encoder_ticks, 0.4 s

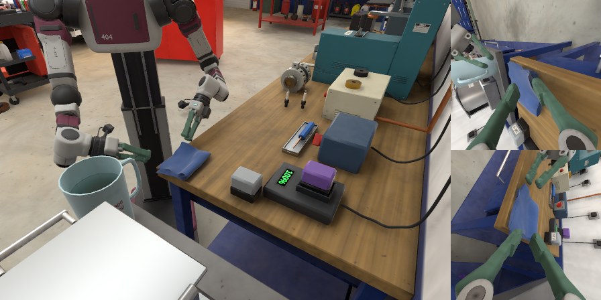R joints 29 0 50 -114 84 -159, 440 40 947, -12 88 -45, 48 45 75, 16. L joints -27 24 113 -117 47 -136, 322 184 932, 63 -48 -62, -56 27 -78, 25. Torso joints 875. Camera 1132 157 1453, -79 16 -59, 20 98 0
2373,2051,2617,748,3008,237,16,1741,2319,3336,712,2581,496,25,875

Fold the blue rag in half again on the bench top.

2372,2051,2617,749,3008,237,16,1768,2263,3296,680,2596,465,25,875
